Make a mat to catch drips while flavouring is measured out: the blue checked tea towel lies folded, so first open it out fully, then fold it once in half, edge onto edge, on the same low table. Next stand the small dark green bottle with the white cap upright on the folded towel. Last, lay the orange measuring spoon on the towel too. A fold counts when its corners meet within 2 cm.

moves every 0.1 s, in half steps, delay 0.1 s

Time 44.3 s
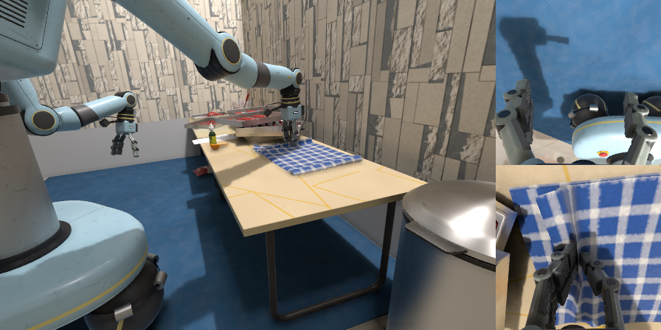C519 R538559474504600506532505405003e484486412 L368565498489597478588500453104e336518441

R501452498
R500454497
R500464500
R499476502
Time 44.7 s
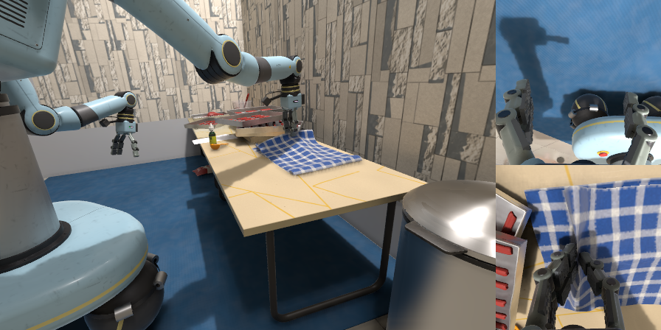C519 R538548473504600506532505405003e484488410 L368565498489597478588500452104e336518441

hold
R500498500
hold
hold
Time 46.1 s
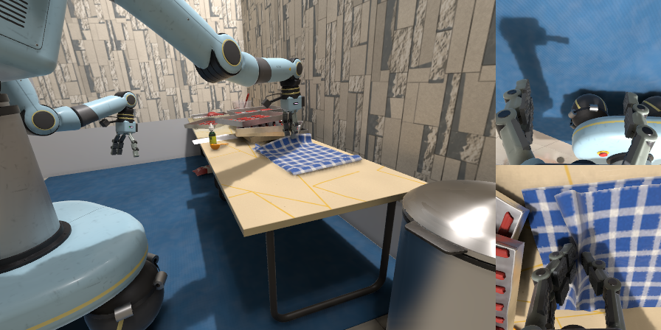C519 R538553474503600506532505405008e484487411 L368565498489597478588500453104e336518441

R501520498501500498525
hold
R500506500
R502502501
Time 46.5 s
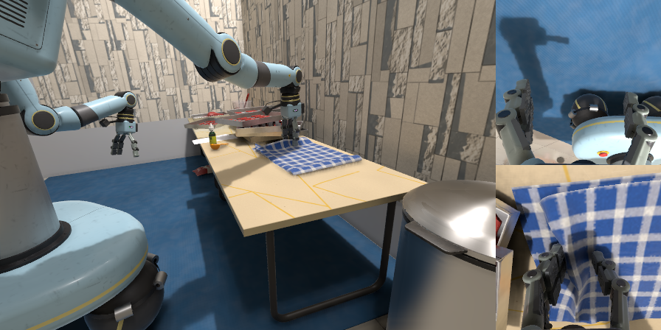C519 R538557473504600506532505405039e484487412 L368565498489597478588500452104e336518441

R500502500500500500508
hold
hold
hold
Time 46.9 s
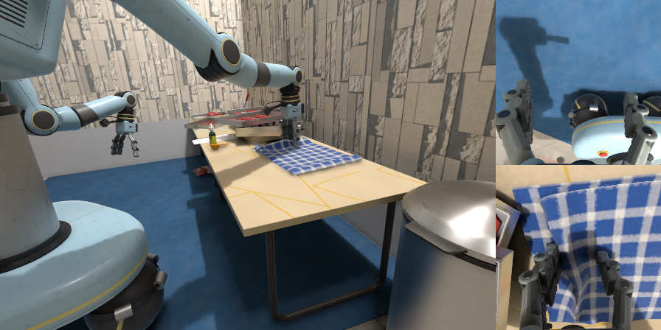C519 R538557474504600506532505405047e484487412 L368565498489597478588500453104e336518441

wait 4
R502506501
R502512501
R500514500
R500512500
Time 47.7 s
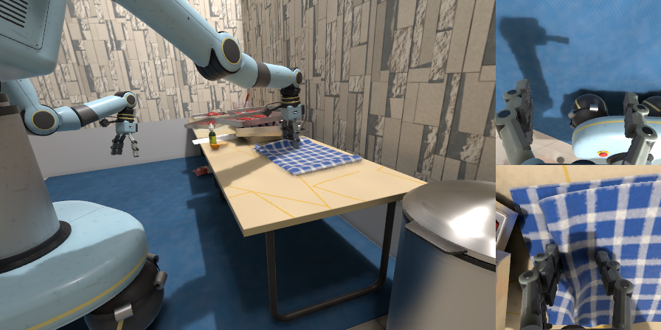C519 R538559474504600506532505405047e484486412 L368565498489597478588500453104e336518441

hold
hold
hold
R500508500500500500492
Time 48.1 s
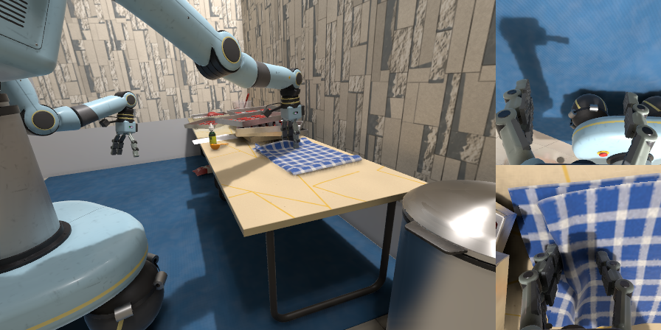C519 R538559474504600506532504405047e484486413 L368565498489597478588500453104e336518441

hold
hold
R497508500502500501500
R497508500502500501493
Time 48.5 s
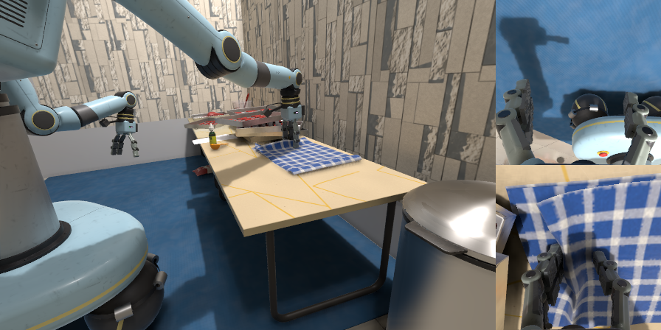C519 R539559474504600506532504405040e484485413 L368565498489597478588500452104e336518441

hold
hold
hold
R498508499502500501493
hold
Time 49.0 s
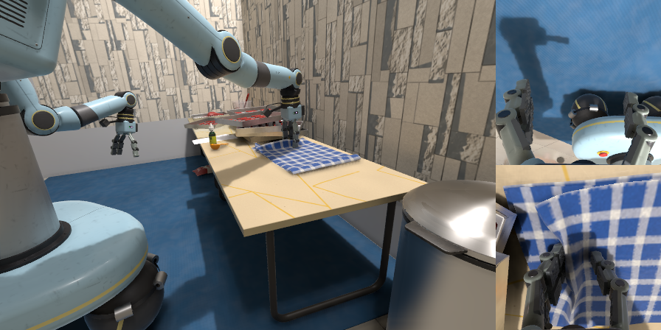C519 R538559474504600506532504405033e484485413 L368565498489597478588500453104e336518441

hold
hold
R499508502500500500493
hold
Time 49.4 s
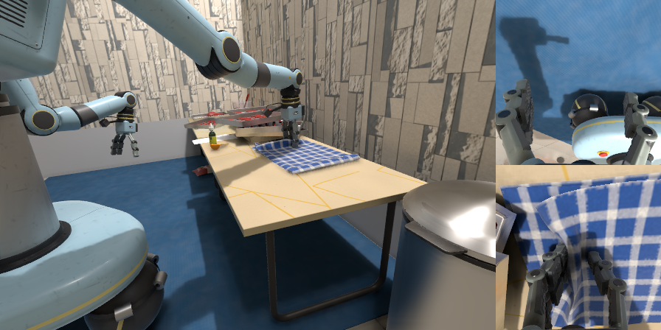C519 R538559473504600506532505405026e484486413 L368565498489597478588500453104e336518441

hold
hold
R498506499502500501493
hold
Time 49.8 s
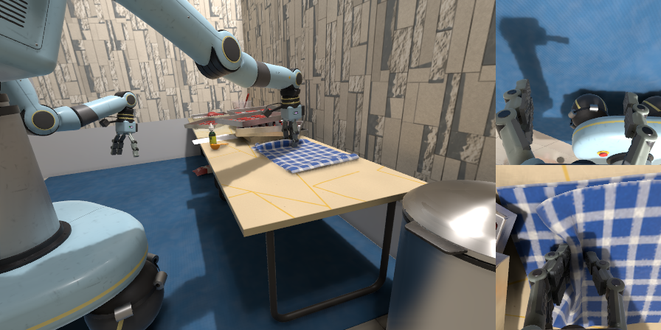C519 R539559474504600506532504405019e484485413 L368565498489597478588500452104e336518441

hold
hold
R498506499500500500495
hold
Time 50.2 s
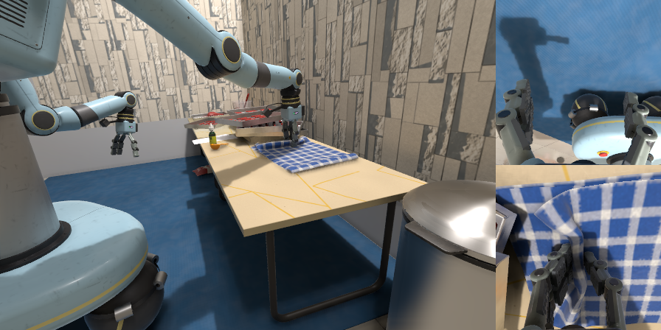C519 R538559474504600506532505405013e484485413 L368565498489597478588500453104e336518441

hold
R499506502
R499506502500500500495
R497506500500500500495
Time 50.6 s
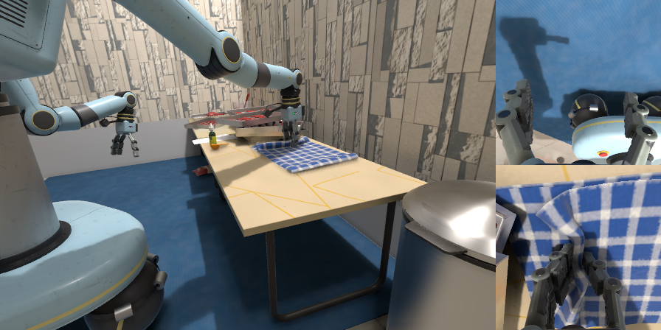C519 R538559474504600506532505405009e484486413 L368565498489597478588500452104e336518441

R498506499
hold
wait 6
R498502499
R498496499
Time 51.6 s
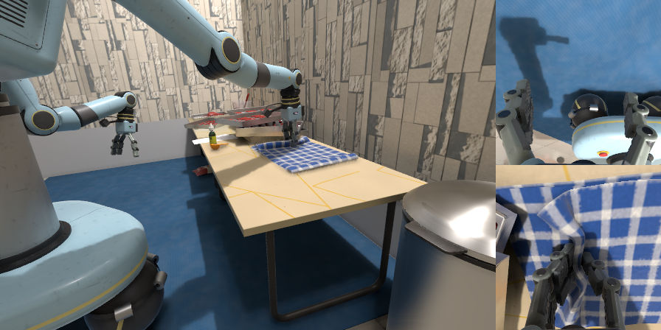C519 R538559474504600506532505405005e484486413 L368565498489597478588500453104e336518441

R498486499
R500472500
R501462498
R501460498
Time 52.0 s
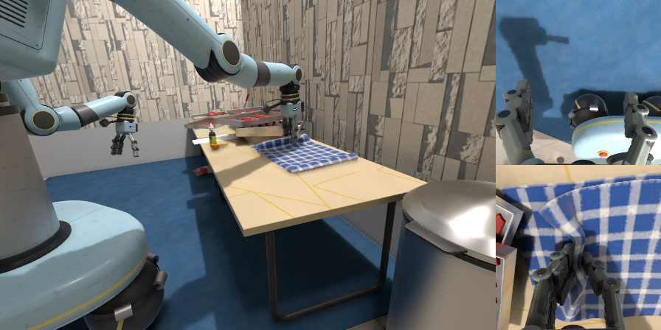C519 R538555474504600506532505405005e483487411 L368565498489597478588500453104e336518441

R500460500
R499460502
R500468500
R500478500
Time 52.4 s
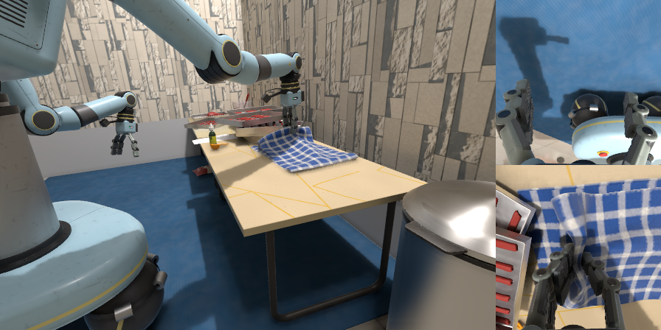C519 R538547474504600506532505405005e484488410 L368565498489597478588500453104e336518441

R500488500
hold
hold
hold
R491496496504500501500
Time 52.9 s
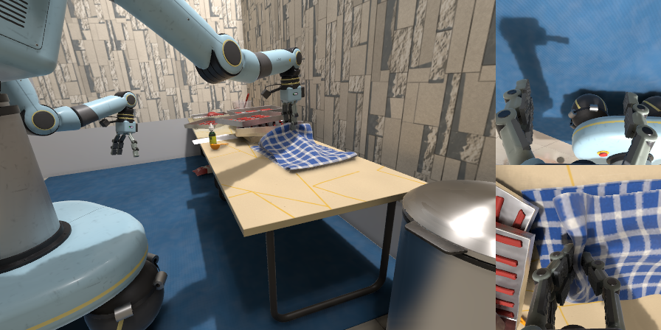C519 R538544474504600506532504405005e484488410 L368565498489597478588500453104e336518441

R477490491506500502500
R460482480510500503500
R446474473513500502500
R435470467516500502500
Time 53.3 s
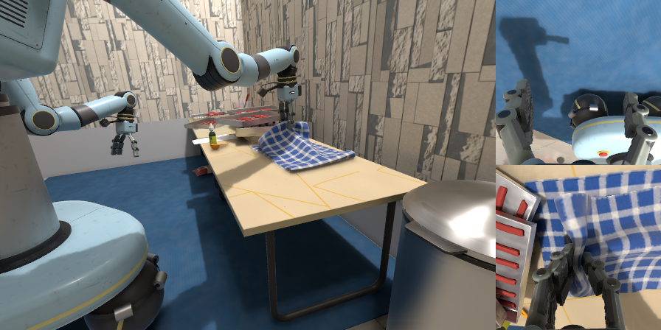C519 R535542472503599509532508406005e483493404 L368565498489597478588500453104e336518441

R429470465518500503500
R428472462514498505500
R430474461511498505500
R430476461511500505500
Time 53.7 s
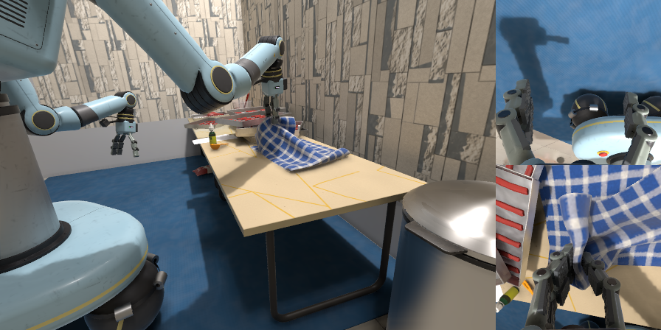C519 R520534465503597523532521407005e479504387 L368565498489597478588500453104e336518441

R429478458509500504500
R429478458508498506500
R432478457506498505500
R442480450503500502500
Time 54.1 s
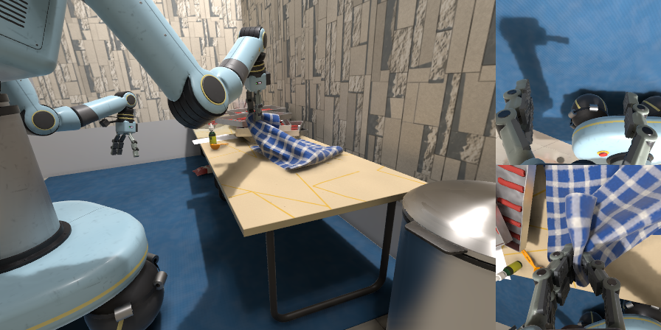C519 R507529457501596529532527409005e476508373 L368565498489597478588500453104e336518441

R457482441500500497500
R475488429495502494500
R489492420489502492500
R498494414485502489500
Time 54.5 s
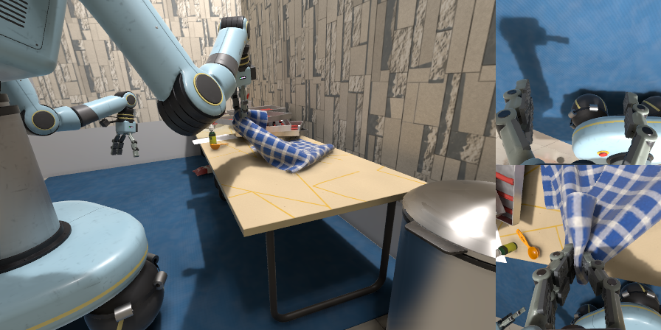C519 R495524444503595530532528409005e477508358 L368565498489597478588500453104e336518441

R500494413485502487500
R500494416485502487500
R501494421484502488500
R502496440487502491500
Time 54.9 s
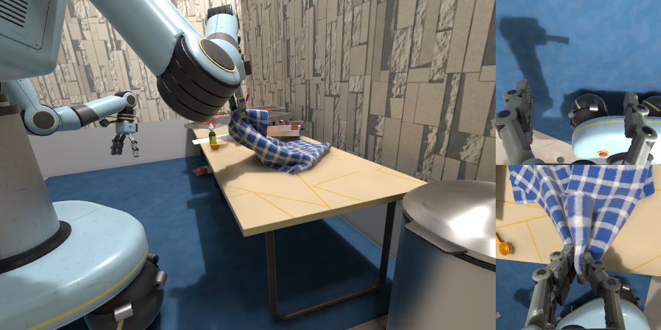C519 R495522426512597521533516407005e485498341 L368565498489597478588500453104e336518441

R502498460492502494500
R501500481
hold
hold
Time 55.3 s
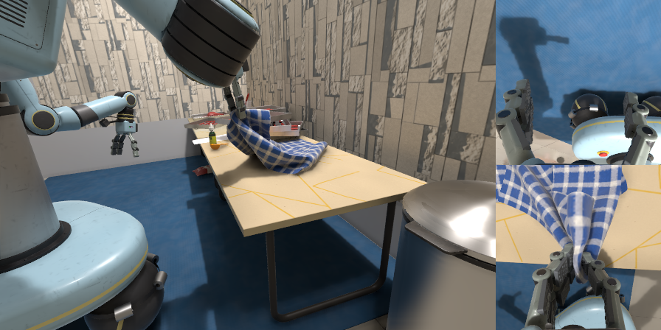C519 R495521417517597515533509406005e491487332 L368565498489597478588500453104e336518441

R501502498
hold
hold
hold
